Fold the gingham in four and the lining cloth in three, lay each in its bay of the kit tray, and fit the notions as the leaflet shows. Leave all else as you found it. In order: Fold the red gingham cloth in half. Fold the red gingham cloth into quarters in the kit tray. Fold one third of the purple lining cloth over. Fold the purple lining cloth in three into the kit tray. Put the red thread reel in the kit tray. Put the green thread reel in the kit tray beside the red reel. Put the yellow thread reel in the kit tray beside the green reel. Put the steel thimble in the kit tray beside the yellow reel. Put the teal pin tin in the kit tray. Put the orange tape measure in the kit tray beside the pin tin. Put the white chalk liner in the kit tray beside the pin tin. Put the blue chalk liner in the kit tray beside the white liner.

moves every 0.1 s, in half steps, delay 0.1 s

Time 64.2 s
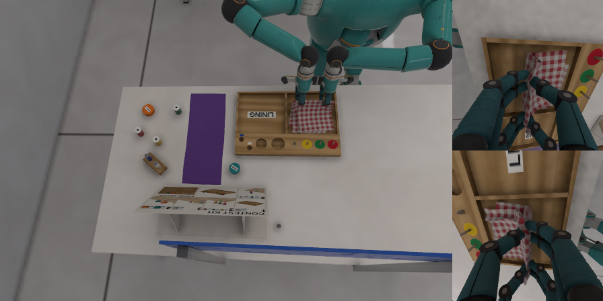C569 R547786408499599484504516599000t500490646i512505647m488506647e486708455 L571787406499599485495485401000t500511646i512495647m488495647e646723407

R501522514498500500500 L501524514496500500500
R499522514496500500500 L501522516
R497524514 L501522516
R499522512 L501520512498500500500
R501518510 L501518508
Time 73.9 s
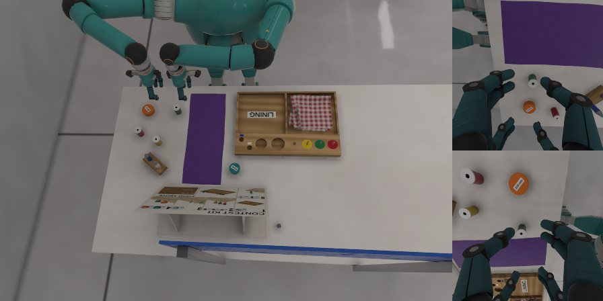C569 R403769416500600500504500600042t500470645i512529647m488529647e346703463 L432769414500600500495500400042t500530645i512471646m488471647e507718413

R527500484e515498468 L525500486
R538504476t500496500 L536504477
R546510472 L542510472
R549514469 L546514472
R549516469 L548514474
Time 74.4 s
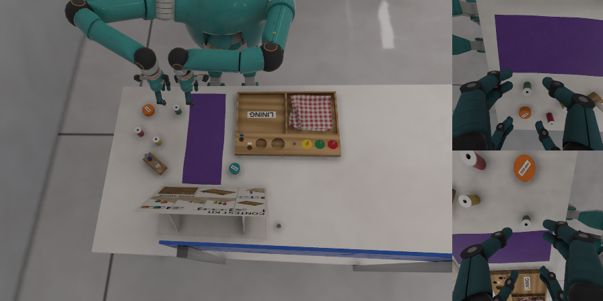C569 R412771410500600500504500600050t500466645i512533647m488533647e351702455 L441771408500600500495500400049t500534645i512467646m488467647e514718411

R545518470 L544516472
R543522470 L540518472
R543524470500502500500 L539522470
R541526470e543498460 L539526470
R540530472 L537532470
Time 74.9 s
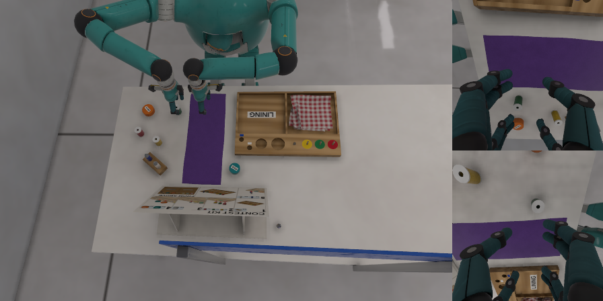C569 R425776402500600500505500600050t500465645i512533647m488533647e362701442 L452776401500600500495500400049t500534645i512467646m488467647e526722409

R537534470 L533536471
R534538473 L532540471
R530542477 L528544475
R522550482 L520548482
R511554489 L511550489
